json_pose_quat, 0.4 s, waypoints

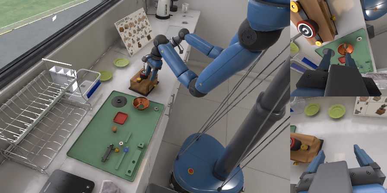R 621 -206 1003, 61 24 -75, 36 -93 0, 94. L 522 105 1040, 13 21 -97, -89 46 -2, 45. Base. Camera 91 845 1737, 37 -59 -71, -84 -54 1
{"right": {"position": [0.621, -0.206, 1.003], "rotation": [0.064, -0.921, -0.170, -0.346], "gripper": 0.094}, "left": {"position": [0.522, 0.105, 1.040], "rotation": [0.113, -0.516, 0.847, 0.057], "gripper": 0.045}, "base": [0.000, 0.000, 0.000]}

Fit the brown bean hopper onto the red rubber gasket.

{"right": {"position": [0.621, -0.206, 1.002]}, "left": {"position": [0.521, 0.211, 0.955], "rotation": [0.003, -0.644, 0.765, 0.002], "gripper": 0.037}}
